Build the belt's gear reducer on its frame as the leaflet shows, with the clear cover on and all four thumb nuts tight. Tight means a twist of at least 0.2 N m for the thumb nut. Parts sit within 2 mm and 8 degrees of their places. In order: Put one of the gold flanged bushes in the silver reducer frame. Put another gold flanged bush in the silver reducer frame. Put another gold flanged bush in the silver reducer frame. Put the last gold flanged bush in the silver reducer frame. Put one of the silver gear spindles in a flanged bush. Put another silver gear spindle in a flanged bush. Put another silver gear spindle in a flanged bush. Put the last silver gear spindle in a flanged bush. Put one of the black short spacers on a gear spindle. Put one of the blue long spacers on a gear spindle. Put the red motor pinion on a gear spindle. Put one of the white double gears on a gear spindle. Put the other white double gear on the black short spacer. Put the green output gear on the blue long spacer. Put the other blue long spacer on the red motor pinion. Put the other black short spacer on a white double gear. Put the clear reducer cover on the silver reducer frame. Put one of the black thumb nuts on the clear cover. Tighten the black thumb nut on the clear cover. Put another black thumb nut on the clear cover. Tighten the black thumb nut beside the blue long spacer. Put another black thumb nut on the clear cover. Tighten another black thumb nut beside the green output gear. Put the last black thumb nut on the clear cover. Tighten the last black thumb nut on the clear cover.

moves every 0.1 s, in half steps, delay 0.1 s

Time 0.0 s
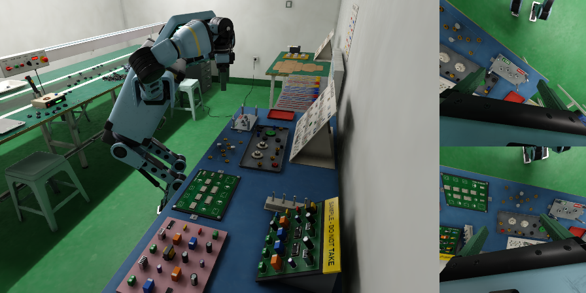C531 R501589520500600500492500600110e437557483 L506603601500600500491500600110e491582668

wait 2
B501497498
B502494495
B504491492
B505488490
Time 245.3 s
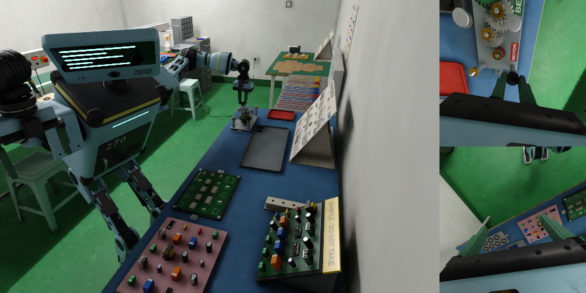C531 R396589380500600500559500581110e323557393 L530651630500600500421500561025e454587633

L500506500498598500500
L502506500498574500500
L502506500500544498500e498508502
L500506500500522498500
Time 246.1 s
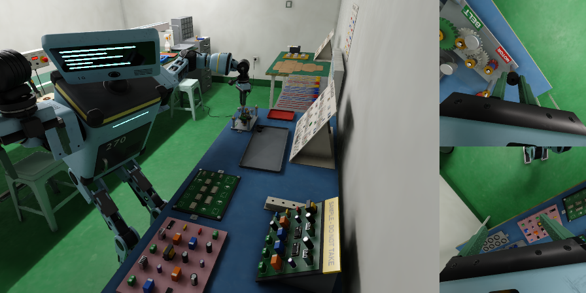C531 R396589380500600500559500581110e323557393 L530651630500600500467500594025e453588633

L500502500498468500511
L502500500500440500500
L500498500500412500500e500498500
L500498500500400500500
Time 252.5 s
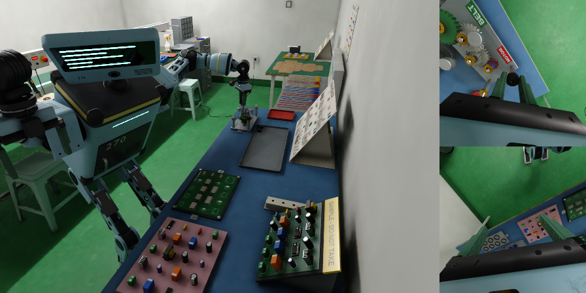C531 R396589380500600500559500581110e323557393 L529652630500600500464500593025e453588633

L502498500500506498500
hold
hold
L502498500500486500514e500504500
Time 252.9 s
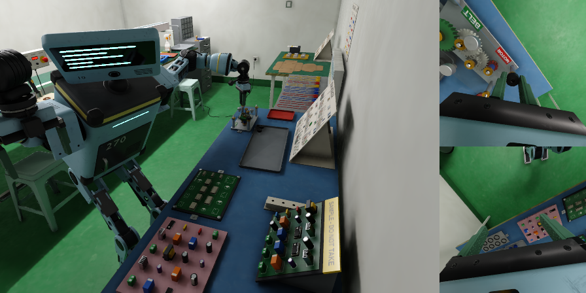C531 R396589380500600500559500581110e323557393 L529652630500600500467500594025e453588633

L502498500500468500511
L502498500500438500500
L500500500500412500500e500496500
L500500500500400500500
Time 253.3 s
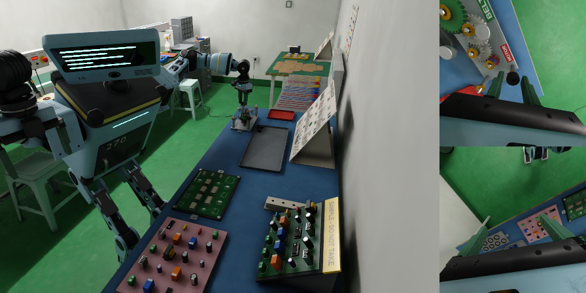C531 R396588380500600500559500581110e323557393 L530651630500600500430500571036e454587633

L500500500500398500500
L500500500502396500500
L500500500502396500500e500492498
L500500500500398500500
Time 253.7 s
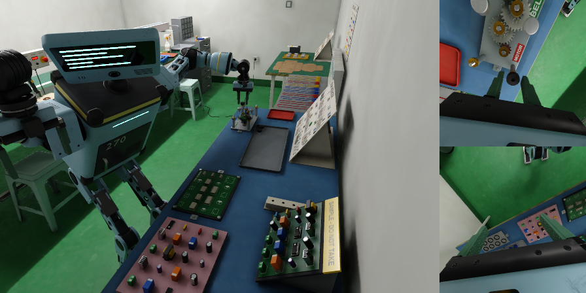C531 R396589380500600500559500581110e323557393 L530651630500600500400500501036e454585632

L500502500500398500500
L500500500500396500500
L500500498500396500500e500490496
L500500500500398500500
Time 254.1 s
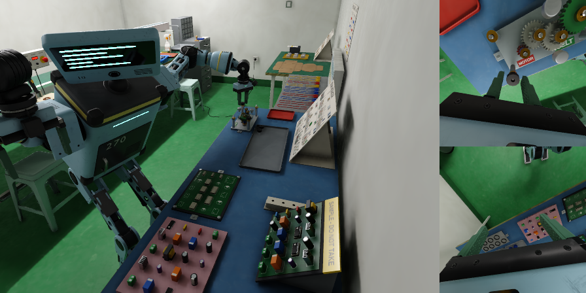C531 R396589380500600500559500581110e323557393 L530651630500600500422500438036e454583632

L500500500500398500500
L500500500500398500500e502488496
L500500500500398500500
L498500502500396500500
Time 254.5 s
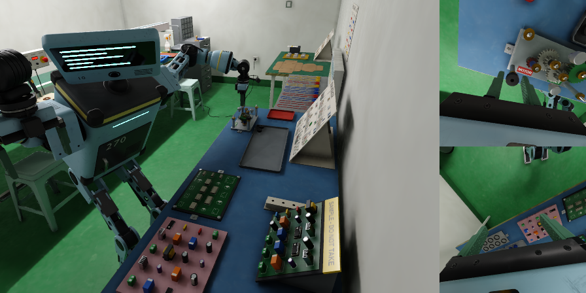C531 R396588380500600500559500581110e323557393 L530652630500600500497500400036e455580630

L500500500500396500500e503486494
L500500500500398502500
L500500500500398502500
L500500500500398500500e503482492
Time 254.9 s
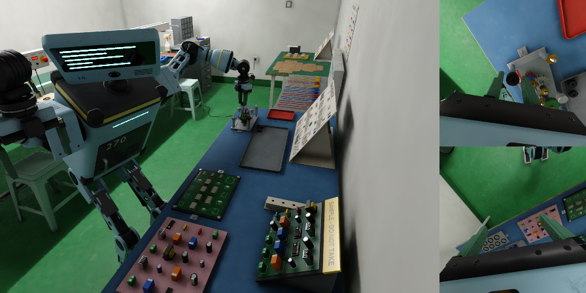C531 R396589380500600500559500581110e323557393 L530652630500600500569500427036e456576628

L500500500500398500500
L500500500500396500500e505484491
L500500500500396502500
L500500500500398502500
